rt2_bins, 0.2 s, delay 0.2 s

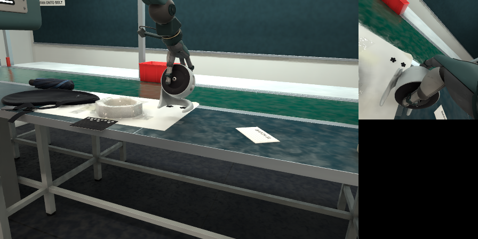R 203 667 131, -1 -3 -100, 23 97 -3, 88, tips 15 -5 125, 21 96 126, 4 99 125. Camera 557 -198 280, -35 89 -30, 93 38 3

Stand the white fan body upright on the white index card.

0 148 124 128 128 128 120 60 128 128 128 128 128 128 128 128 128
